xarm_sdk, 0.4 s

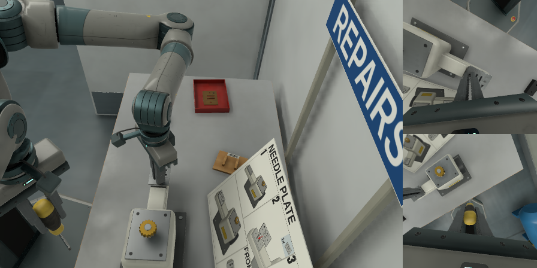R 397 -139 291, 0 0 -100, -42 -91 0, 29. L 511 110 126, 0 0 -100, -75 66 0, 8. Base. Camera 724 -343 870, -15 64 -75, 96 27 4
right.set_servo_cartesian([396.8, -138.8, 291.3, 180.0, 0.0, -25.1])
right.set_gripper_position(191)
left.set_servo_cartesian([511.3, 110.0, 126.3, -180.0, -0.1, -131.3])
left.set_gripper_position(51)
base.move(0.0, 0.0, 0.0)

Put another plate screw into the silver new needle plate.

right.set_servo_cartesian([396.6, -138.9, 291.7, 179.9, 0.0, -25.1])
right.set_gripper_position(0)
left.set_servo_cartesian([510.9, 109.8, 125.4, -180.0, -0.2, -163.0])
left.set_gripper_position(0)
base.move(0.1, 0.0, 0.0)
